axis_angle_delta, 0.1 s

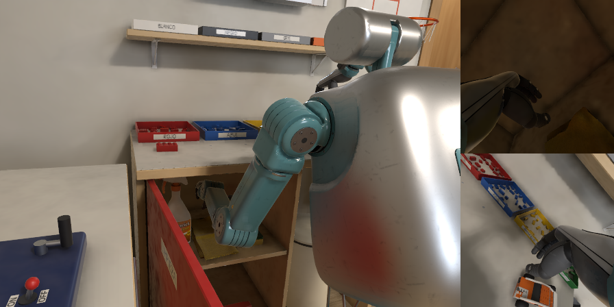R 530 -100 898, 0 0 -100, 98 17 0, 24, tips 15 27 125, 21 66 125, 4 66 125. L 755 266 488, 46 0 -89, -89 -1 -46, 38, tips 15 -20 124, 21 -73 125, 4 -73 125. Camera -318 554 1013, 90 -34 -27, -34 -94 5

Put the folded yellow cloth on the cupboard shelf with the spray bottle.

right position: 0.0 0.0 0.0; gripper: 2.4; thumb: 0.0 0.1 -0.1; index: 0.0 0.0 0.0; middle: 0.0 0.1 0.0
left position: -0.8 0.6 -0.8; rotation: -0.07 0.89 0.45 5.6; gripper: 2.7; thumb: 0.1 -1.2 -0.2; index: 0.0 0.7 -0.1; middle: 0.0 0.4 -0.1
